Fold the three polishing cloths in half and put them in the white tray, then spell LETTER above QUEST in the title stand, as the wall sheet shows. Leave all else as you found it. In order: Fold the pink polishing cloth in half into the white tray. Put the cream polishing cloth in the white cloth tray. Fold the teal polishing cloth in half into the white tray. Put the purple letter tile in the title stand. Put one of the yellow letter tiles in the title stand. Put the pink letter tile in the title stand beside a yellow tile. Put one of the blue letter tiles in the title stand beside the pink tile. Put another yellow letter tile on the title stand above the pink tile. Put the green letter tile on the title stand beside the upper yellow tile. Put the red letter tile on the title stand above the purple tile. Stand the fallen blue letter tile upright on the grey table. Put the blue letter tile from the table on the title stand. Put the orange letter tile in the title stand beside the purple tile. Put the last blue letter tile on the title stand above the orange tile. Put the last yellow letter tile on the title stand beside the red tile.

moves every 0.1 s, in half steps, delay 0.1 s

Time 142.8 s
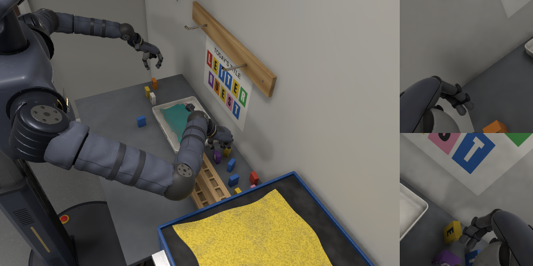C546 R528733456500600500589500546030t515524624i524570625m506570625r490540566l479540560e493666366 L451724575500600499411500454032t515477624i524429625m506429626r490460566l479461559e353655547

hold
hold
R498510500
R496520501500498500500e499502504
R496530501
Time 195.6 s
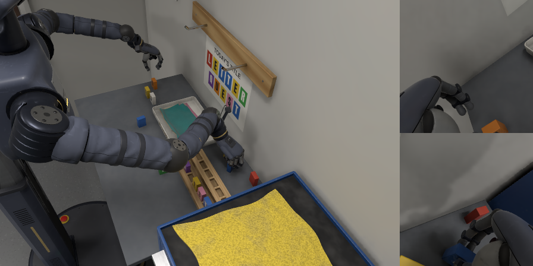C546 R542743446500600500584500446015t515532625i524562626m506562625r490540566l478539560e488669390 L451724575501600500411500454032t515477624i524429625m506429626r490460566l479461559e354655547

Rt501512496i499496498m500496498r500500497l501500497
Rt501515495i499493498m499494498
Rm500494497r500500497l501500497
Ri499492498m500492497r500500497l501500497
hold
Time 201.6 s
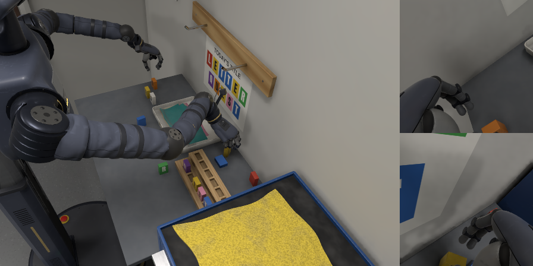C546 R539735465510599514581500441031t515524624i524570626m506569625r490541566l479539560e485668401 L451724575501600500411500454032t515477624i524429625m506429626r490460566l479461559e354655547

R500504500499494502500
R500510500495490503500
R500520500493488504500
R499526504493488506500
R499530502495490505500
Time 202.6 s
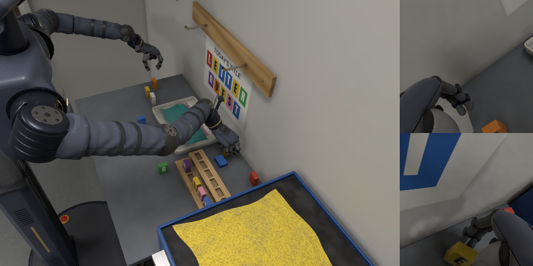C546 R539745466504600507587500451031t515524624i524570626m506569625r490541566l479539560e481670406 L451724575501600500411500454032t515477624i524429625m506429626r490460566l479461559e354655547

hold
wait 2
Rt500504500i500495500m500496500
Rt500505500i500494500m500495500
Rt500505500i500494500m500495500
Rt500505500i500494500m500495500
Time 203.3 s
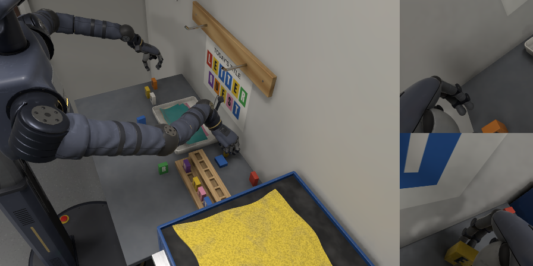C546 R539745466504600507587500451025t515526624i524566626m506566625r490541566l479539560e481670406 L451724575501600500411500454032t515477624i524429625m506429626r490460566l479461559e354655547

Rt500504500i500494500m500495500
Rt500504500i500494500m500495500
Rt499500500i500498500m500495500
Rt500505499i499497499m500499499
Rt501511497i499495498m500497498r500500498l500501498
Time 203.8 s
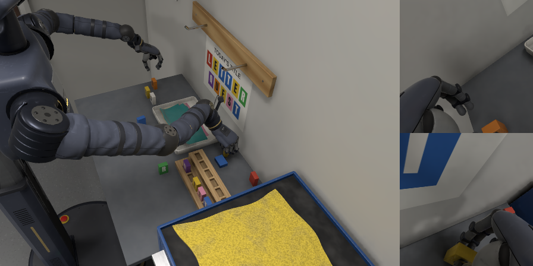C546 R539745466504600507587500451016t515530625i524560626m506560626r490541566l479539560e481670406 L451724575501600500411500454032t515477624i524429625m506429626r490460566l479461559e354655547

Rt502517495i499493497m500495497r500500497l501500497
Rl501500497
Ri498491497m500493497r500500497l501501497
Rr500500497l501500497
Rl500500498
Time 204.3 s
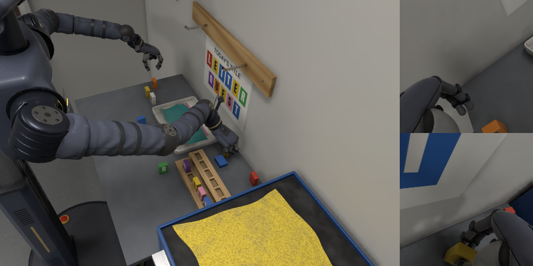C546 R539745466504600507587500451013t515532624i524559626m507561625r490540562l479539556e481670406 L451724575501600500411500454032t515477624i524429625m506429626r490460566l479461559e354655547

Rr500500497l500500498
hold
Rr500501497l500501498
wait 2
R502496500r499501499l500501499
R502490500
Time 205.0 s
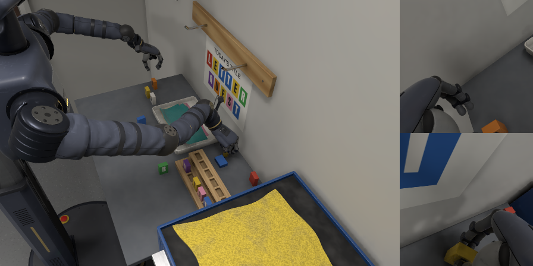C546 R539745466504600507587500451013t515532624i524559626m507560625r490541557l479540552e481670406 L451724575501600500411500454032t515477624i524429625m506429626r490460566l479461559e354655547

R500484500
R498478499r500501499l500501499
R498474499500498500500
R500468500500494500500
R500462500500486500500
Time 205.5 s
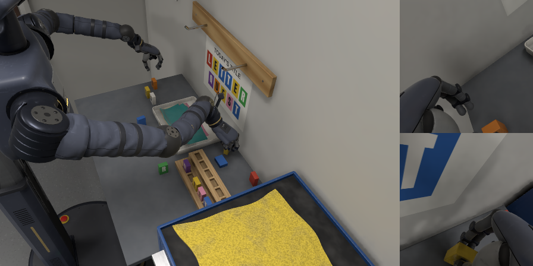C546 R539740466504600508588500452013t515532624i524559626m507560625r490542556l478542551e483669403 L451724575501600500411500454032t515477624i524429625m506429626r490460566l479461559e354655547

R501458498500478500500e528482461
R501456498500474500500e529480456
R499458494500472502500e526484455
R497468480500472502500e526488443
R498476464500474500500
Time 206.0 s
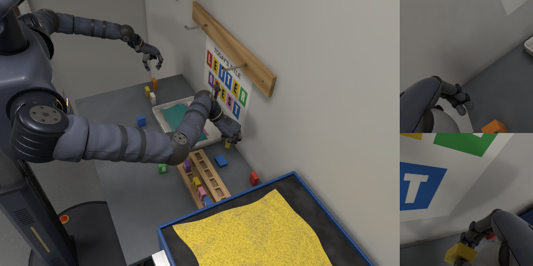C546 R539729465503600508596500470013t515532624i524559626m507560625r490543556l478542551e490665392 L451724575501600500411500454032t515477624i524429625m506429626r490460566l479461559e354656547

R494486446500476500500
R489492435500476502500
R487496429500476502500
R487494429500476500500
R487494427500476500500e501482407
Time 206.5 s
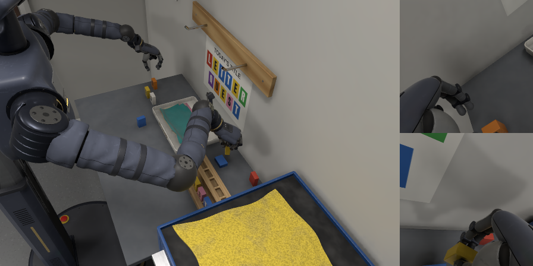C546 R537725450500600509600500494013t515532624i524559626m507560625r490543556l478542551e494664369 L451724575501600500411500454032t515477624i524429625m506429626r490460566l479461559e354655547

R487496427500476502500
R489496425500476502500
R487496425498476500500
R487498427498476500500
R487500429500476502500
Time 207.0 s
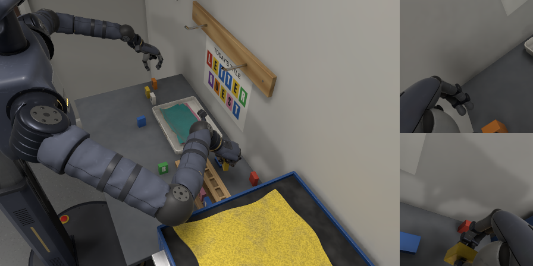C546 R533723430499600508598500518013t515532624i524559626m507560625r490543556l478542551e492659343 L451724575501600500411500454032t515477624i524429625m506429626r490460566l479461559e354656547

R488500431500476502500
R489502437500478500500e475470436
R491520453500484500500e480484459
R493538471500490502500e487500480
R495542487
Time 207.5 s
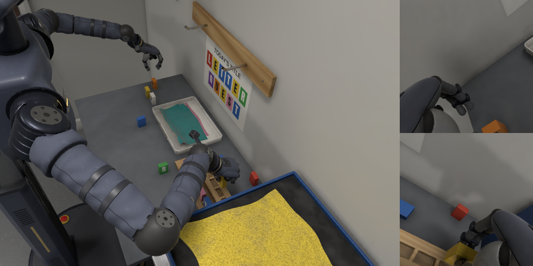C546 R530725412497600507593500537013t515532624i524559626m507560625r490543556l478542551e485653325 L451724575501600500411501454032t515477624i524429625m506429626r490460566l479461559e354655547

R497532497t502515495i499492497m499493497
R498516500
hold
hold
R500500500
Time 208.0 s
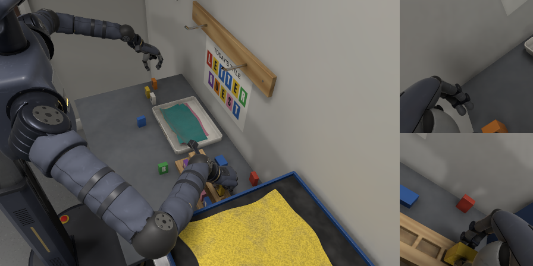C546 R529732410496600507592501539013t515532624i524559625m506560625r490543556l478542551e484655325 L451724575501600500411500454032t515477624i524429625m506429626r490460566l479461559e354655547

hold
R500502500500500498500
R500504502
R500504502
R502504501
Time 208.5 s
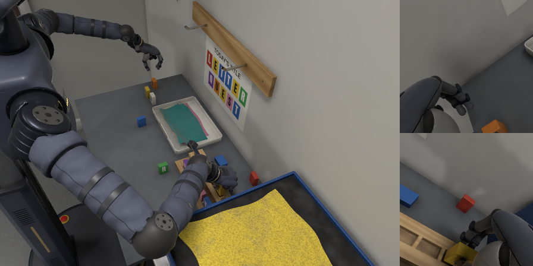C546 R529733411497600507592500539013t515532624i524559625m506560625r490543556l478542551e484655326 L451724575501600500411500454032t515477624i524429625m506429626r490460566l479461559e354655547

R500506502
R500508502
R502510500
R502512500
R500512500
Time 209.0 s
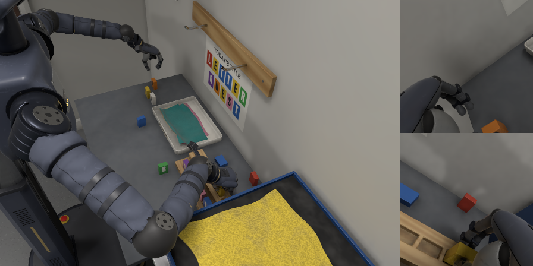C546 R529735411497600507592500539013t515531624i524559625m506560625r490543556l478542551e484656326 L451724575501600500411500454032t515477624i524429625m506429626r490460566l479461559e354655547

R500510502
R500506502
hold
hold
hold
hold
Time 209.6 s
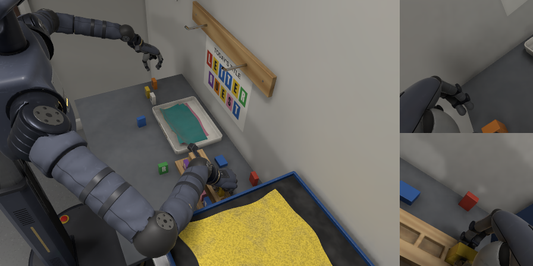C546 R529737411497600507592500539015t515530624i524559626m506560625r490543556l478542551e484657327 L451724575501600500411500454032t515477624i524429625m506429626r490460566l479461559e354655547

Rt501508498i499496499m500497499
Rt500499500i500499500m500499500
Rt500498500i500502500m500502500
Rt500498500i500503500m500503500
Rt500497500i500504500m500504500
Rt500494500i500509500m500508500r500499502l500499501
Rr500497503l501498505
Rt500497500r500498506l500499503
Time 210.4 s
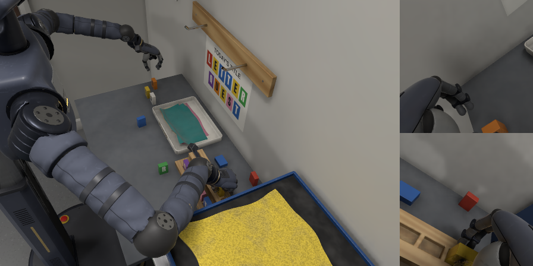C546 R529737411497600507592500539027t515525624i524566625m506567625r490542557l478542552e484657327 L451724575501600500411500454032t515477624i524429625m506429626r490460566l479461559e354655547

Rr500499504l501498505
Rr500500503l500499504
Rr500500502
Rr500500502
R500496498r500500502l501500501
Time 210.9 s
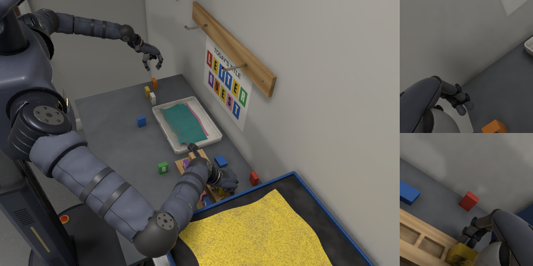C546 R529737411497600507592500539032t515523624i524570625m506570625r490540563l478539558e484657327 L451724575501600500411500454032t515477624i524429625m506429626r490460566l479461559e354655547

R500488498r500500502l501500501
R500476498r500500502
R500470498
R500466500
R500464500
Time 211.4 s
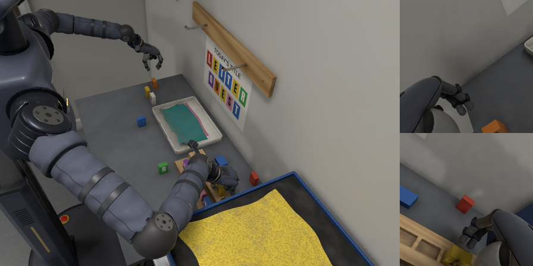C546 R529731411497600507592500539032t515523624i524570625m506570625r490540565l479539559e484655326 L451724575501600500411500454032t515477624i524429625m506429626r490460566l479461559e354655547

R498470500
R499480502
R500490502
hold
R500498500
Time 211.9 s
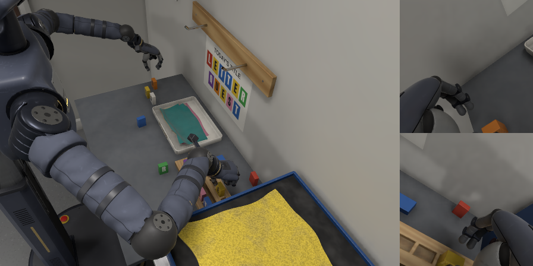C546 R529725411497600507592500539032t515523624i524570625m506570625r490540566l479539559e484653324 L451724575501600500411500454032t515477624i524429625m506429626r490460566l479461559e354655547

hold
hold
R491500504500492498500
R482500510499484496500
R473498515499478496500e501492498
R465498518499472496500
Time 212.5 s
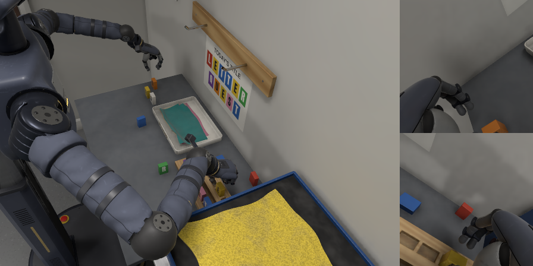C546 R527725412498600507589499545032t515523624i524570625m506570625r490540566l479539559e484653324 L451724575501600500411500454032t515477624i524429625m506429626r490460566l479461559e354655547

R460498522499468494500
R458502522499468494500
R461504519499468496500
R463502519497470497500
R463500519497470495500
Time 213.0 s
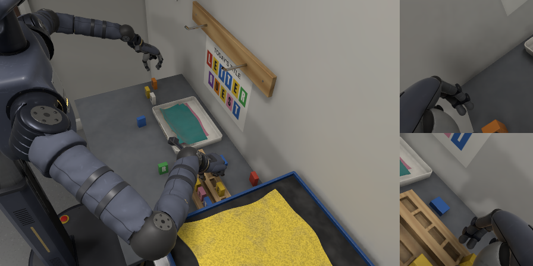C546 R517725418501600505573496569032t515523624i524570625m506570625r490540566l479539559e484652323 L451724575501600500411500454032t515477624i524429625m506429626r490460566l479461559e354656547

R462500521499468494500
R459500520499468496500
R459502518499468496500
R463502517499470494500e509492510
R465500518499470494500
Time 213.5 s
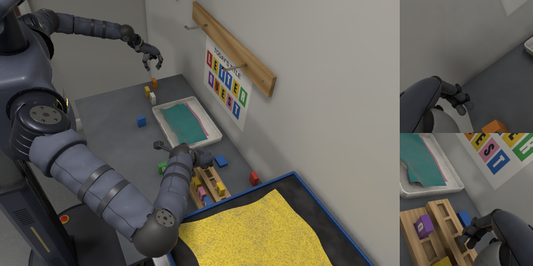C546 R506726423505600504548495587032t515523624i524570625m506570625r490540566l479539559e485651325 L451724575501600500411500454032t515477624i524429625m506429626r490460566l479461559e354656547

R463500519497468497500
R459498520497468497500
R459500520499470496500
R461502517499470496500
R461500519499468494500
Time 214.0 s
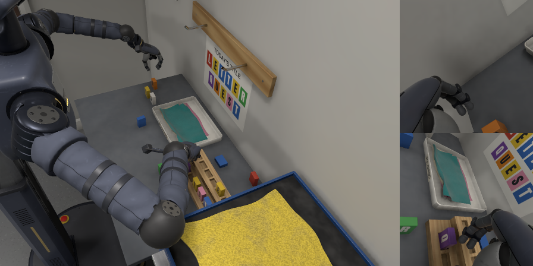C546 R496726428509600504520495598032t515523624i524570625m506570625r490540566l479539559e488649328 L451724575501600500411500454032t515477624i524429625m506429626r490460566l479461559e354655547

R461500519497468495500
R463502519497470497500
R465500518499470496500
R463498519499468494500
R461498519497468495500e521480538
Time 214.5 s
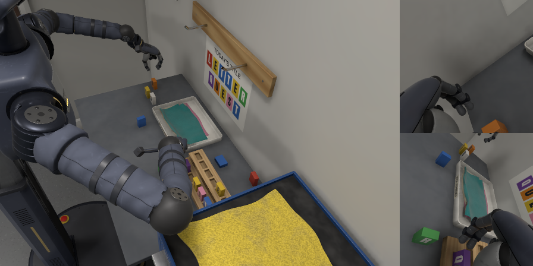C546 R484726434513599505487497599032t515523624i524570625m506570625r490540566l479539559e494646337 L451724575501600500411500454032t515477624i524429625m506429626r490460566l479461559e354655547

R461500517497470497500e520480543
R463504517499470496500e517484537
R471520515499476496500
R483536514499484496500
R494542508500490498500
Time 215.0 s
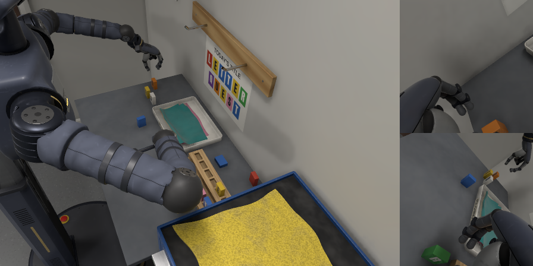C546 R476728439516599507462499593032t515523624i524570625m506570625r490540566l479539559e497643345 L451724575501600500411500454032t515477624i524429625m506429626r490460566l479461559e354655547

R499538502
R500522498
R500506498
hold
hold
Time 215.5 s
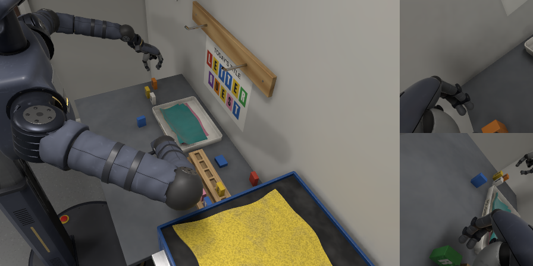C546 R475735440516598507458500591032t515523624i524570625m506570625r490540566l479539559e497648349 L451724575501600500411500454032t515477624i524429625m506429626r490460566l479461559e354655547

R500510500
R500522498
R498532499500502500500
R498538500
R498532500
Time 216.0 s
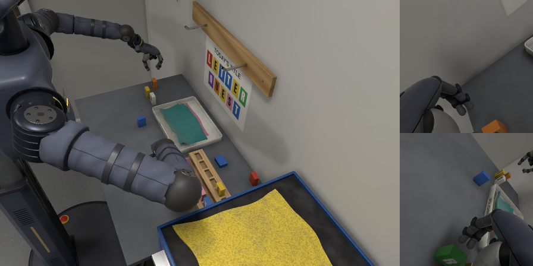C546 R474740439516598507459500591032t515523624i524570625m506570625r490540566l479539559e496651349 L451724575501600500411500454032t515477624i524429625m506429626r490460566l479461559e354655547

R500522500
R500512500
hold
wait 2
Rt500505500i500495500m500495500
hold
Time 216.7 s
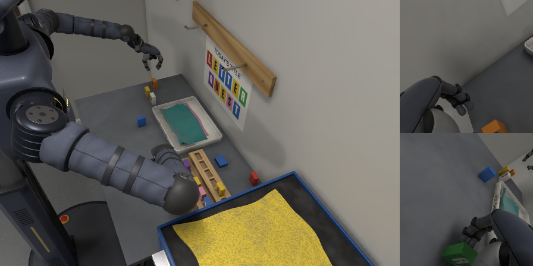C546 R474745440516598507459500591032t515523624i524570625m506570625r490540566l479539559e496655350 L451724575501600500411500454032t515477624i524429625m506429626r490460566l479461559e354655547

Rt500505500i500495500
Rt500505500i500494500m500495500
Rt500504500i500495500m500495500
Rt500504500i500494500m500495500
Rt500499500i500499500m500495500
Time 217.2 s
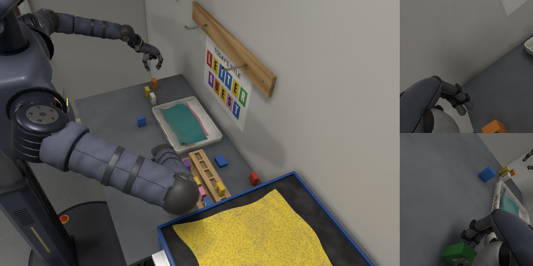C546 R474745440516598507459500591017t515530625i524562626m506562625r490540566l479539559e495655350 L451724575501600500411500454032t515477624i524429625m506429626r490460566l479461559e354655547

Rt500504499i499498499m500499499
Rt501511497i499496498m500497498r500501498l500500498
Rt502517495i499493497m500496497r500500497
Ri499493498m499495498l501500497
Rt501514496m499494498r500500497
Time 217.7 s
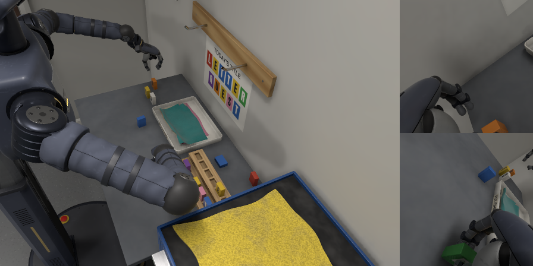C546 R474745439516598507459500591014t515532624i524560625m507561625r490540564l479539558e495655350 L451724575501600500411500454032t515477624i524429625m506429626r490460566l479461559e354655547

Ri498492498r500500497l501501498
Rm500493497l500500498
Rr500500497l500500498
hold
Rr500501497l500501498
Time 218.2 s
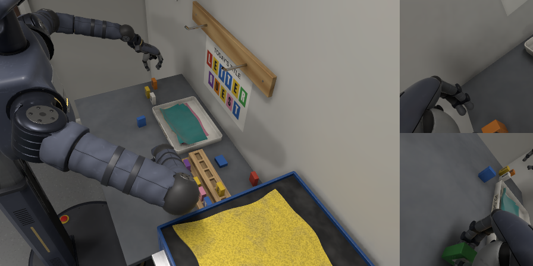C546 R474745440516598507459500591013t515532624i523560626m506560625r490540560l479540554e495655350 L451724575501600500411500454032t515477624i524429625m506429626r490460566l479461559e354655547

hold
hold
R498496500r499501499l500501498
R498490500
R500486500
R500482498r500501499
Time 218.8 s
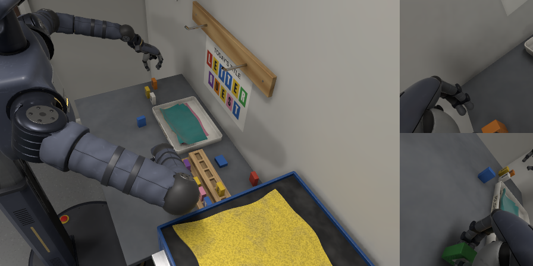C546 R474744440516598507459500591013t515532624i523560626m506560625r490541557l478541551e496654350 L451724575501600500411500454032t515477624i524429625m506429626r490460566l479461559e354655547

R500474498500502500500
R498466500500506500500
R500462500500514500500
R500458502500522502500
R500458502500528502500
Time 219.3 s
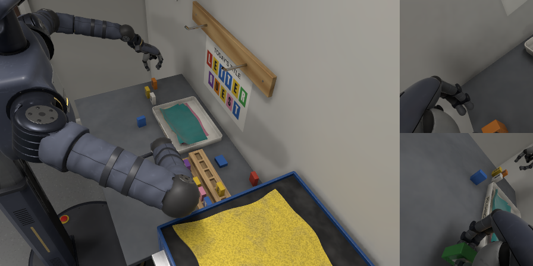C546 R474736439517598506464500593013t515532624i523560626m506560625r490542556l478542551e495652346 L451724575501600500411500454032t515477624i524429625m506429626r490460566l479461559e354655547

R500458502500530500500
R502460500500530498500
R507466496500530498500
R520476487500530500500e494498483
R532484478500528500500
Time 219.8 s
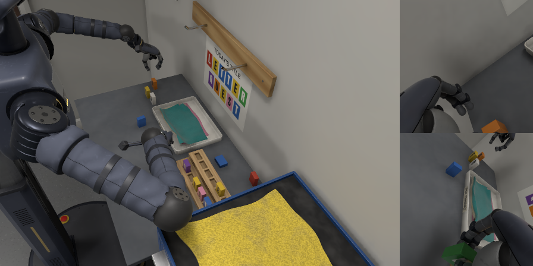C546 R475725439517598502492500600013t515532624i523560626m506560625r490542556l478542551e492656340 L451724575501600500411500454032t515477624i524429625m506429626r490460566l479461559e354655547

R538492470500528500500
R541496464500530500500
R543496463500530500500
R543496465500528500500
R543496465500528500500
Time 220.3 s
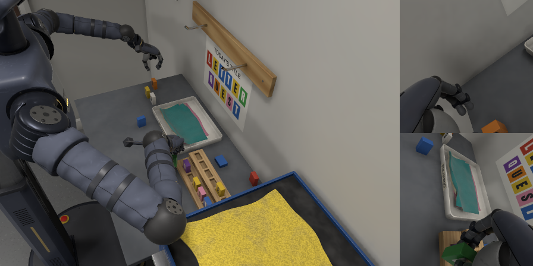C546 R485723431517599497520500598013t515532624i523560626m506560625r490542556l478542551e488655332 L451724575501600500411500454032t515477624i524429625m506429626r490460566l479461559e354655547

R545496463500530500500
R545496463500530498500
R546498460500530498500
R546498460500530500500
R549496464500530500500
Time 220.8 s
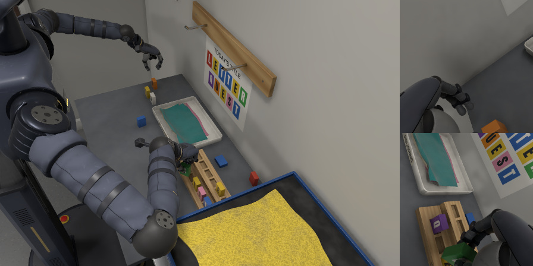C546 R498722420516598492547499588013t515532624i523560626m506560625r490542556l478542551e484653324 L451724575501600500411500454032t515477624i524429625m506429626r490460566l479461559e354655547

R549498464500528500500e495486487
R547498462500528500500
R547496462500530498500
R545494465500530500500
R547494462500530500500
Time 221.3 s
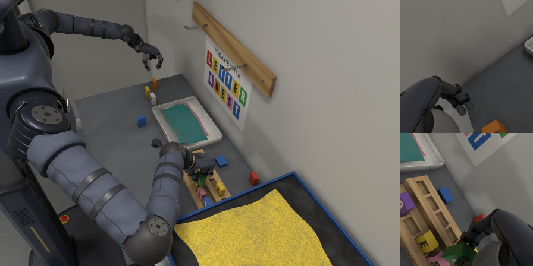C546 R511721410513599489570499571013t515532624i523560626m506560625r490542556l478542551e482651320 L451724575501600500411500454032t515477624i524429625m506429626r490460566l479461559e354655547

R549494462500530498500
R552498467500528500500
R557500479500524500500
R559508490500520500500
R555518497500516500500
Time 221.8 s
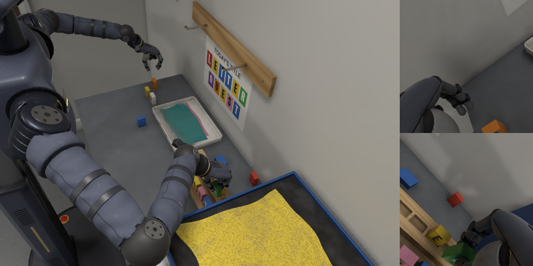C546 R525720401509599486587499550013t515532624i523560626m506560625r490542556l478542551e482650319 L451724575501600500411500454032t515477624i524429625m506429626r490460566l479461559e354655547

R534538498500510498500e511514522
R514554497500506498500
R504548499
R500536502
R500518502
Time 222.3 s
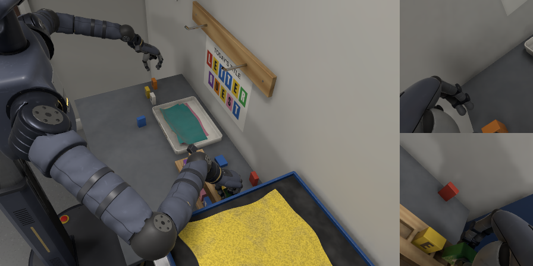C546 R534730400508599485591499541013t515532624i523560626m506560625r490542556l478542551e484654324 L451724575501600500411500454032t515477624i524429625m506429626r490460566l479461559e354655547

R500506500
hold
hold
R500500502
hold
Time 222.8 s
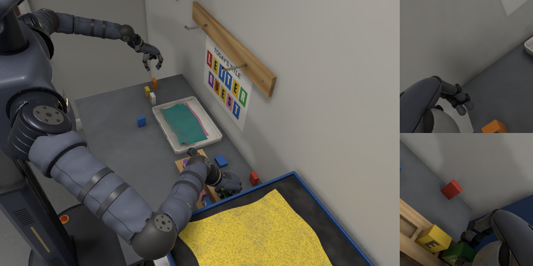C546 R534733400508599485591499542013t515532624i523560626m506560625r490542556l478542551e484656325 L451724575501600500411500454032t515477624i524429625m506429626r490460566l479461559e354655547

R499502504
R499502502
R500504500
R500508500
R500510500
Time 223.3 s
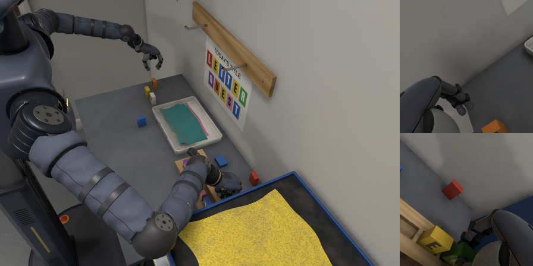C546 R534734401508599485591499542013t515532624i523560626m506560625r490542556l478542551e484657326 L451724575501600500411500454032t515477624i524429625m506429626r490460566l479461559e354655547

R500510500
R500508502
R500508502
hold
hold
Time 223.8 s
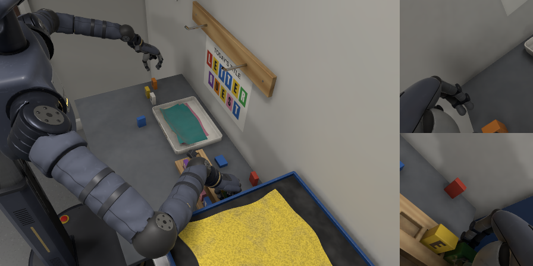C546 R534737401508599485591499542013t515532624i523560626m506560625r490542556l478542551e484658327 L451724575501600500411500454032t515477624i524429625m506429626r490460566l479461559e354655547

hold
Rt501507498i500496499m500497499
Rt500501500i500499500m500499500
Rt500498500i500502500m500502500
Rt500497500i499503500m500503500
Rt500497500i500504500m500504500
Rt500493500i500508500m500507500r500499502l500499501
Rt500495500m500506500r500497503l501497503
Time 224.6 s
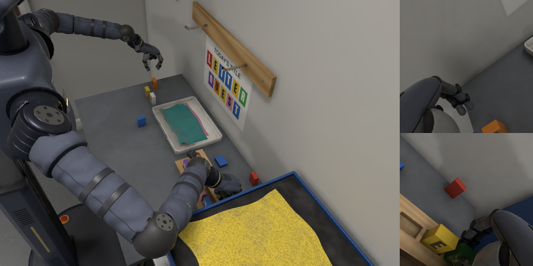C546 R534736401508599485591499542021t514528624i523564626m506564625r490542556l478542551e484658327 L451724575501600500411500454032t515477624i524429625m506429626r490460566l479461559e354655547

Rr500499506l501498505
Rm500502500r500499504
Rt501500500r500500503
Rr500500502l500501503
Rr500500502
